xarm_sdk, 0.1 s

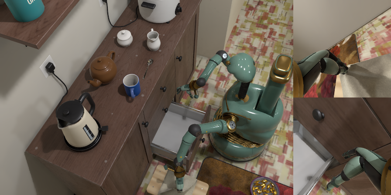R 394 37 404, 0 0 -100, 100 0 0, 81, tips 13 -10 103, 18 89 104, 3 90 105. L 217 584 250, -2 5 -100, 52 -85 -5, 0, tips 11 -37 105, 18 -39 105, 4 -36 104. Camera 16 1059 2068, 30 -46 -84, -90 -42 -10
right.set_servo_cartesian([394.2, 36.8, 404.3, -179.9, 0.2, 90.0])
right.set_gripper_position(850)
right.move_thumb(12.6, -10.3, 103.3)
right.move_index(17.8, 89.0, 104.3)
right.move_middle(3.4, 89.6, 105.3)
left.set_servo_cartesian([217.2, 584.0, 249.7, -177.0, -0.5, 31.2])
left.set_gripper_position(0)
left.move_thumb(11.1, -36.7, 104.8)
left.move_index(17.6, -39.4, 104.6)
left.move_middle(4.0, -35.9, 104.1)

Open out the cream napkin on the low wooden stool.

right.set_servo_cartesian([394.2, 36.9, 404.5, -179.9, 0.1, 90.0])
left.set_servo_cartesian([232.0, 566.3, 283.9, -175.1, -0.1, 23.7])
left.move_thumb(16.7, -68.1, 87.5)
left.move_index(15.4, -20.7, 94.3)
left.move_middle(4.2, -28.7, 99.6)
